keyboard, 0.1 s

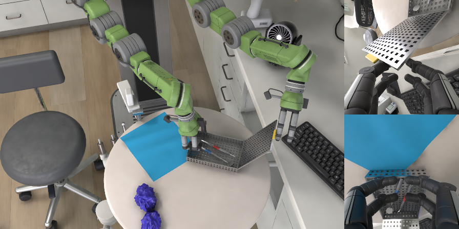R 25 1317 872, 23 97 -7, 30 0 96, 12, tips 18 -14 130, 18 14 130, -18 14 131, -18 -14 131. L 301 1203 809, -20 72 -67, 21 70 69, 13, tips 18 14 147, 18 -15 147, -18 -14 146, -18 14 146. Camera 1345, -4 80 60, 100 5 0

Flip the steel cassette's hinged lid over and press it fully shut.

R> z3 L> a14 r8 w5 x1
